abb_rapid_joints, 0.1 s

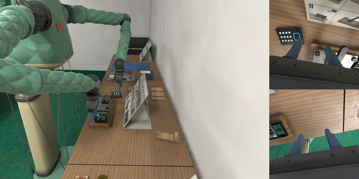R joints 56 79 -99 138 -128 68 -113, 398 -361 182, 0 0 -100, 0 -100 0, 60. L joints 87 38 -132 124 -121 60 -87, 502 157 131, 0 5 -100, -6 -100 -5, 64. Torso joints 933. Base. Camera 604 -1183 745, 1 91 -42, 100 0 3
T_ROB_R: MoveAbsJ [56.4,78.9,-99.0,137.7,-127.6,68.2,-113.3], vmax, fine, tool0;
T_ROB_R: g_MoveTo 59.8;
T_ROB_L: MoveAbsJ [86.7,38.4,-132.0,124.4,-121.2,59.6,-86.7], vmax, fine, tool0;
T_ROB_L: g_MoveTo 63.8;
Set_torso [932.7];
Set_base [0.0,0.0,0.0];

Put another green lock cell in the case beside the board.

T_ROB_L: MoveAbsJ [83.5,45.4,-128.4,121.5,-121.1,59.7,-97.2], vmax, fine, tool0;
Set_base [0.0,0.1,0.0];
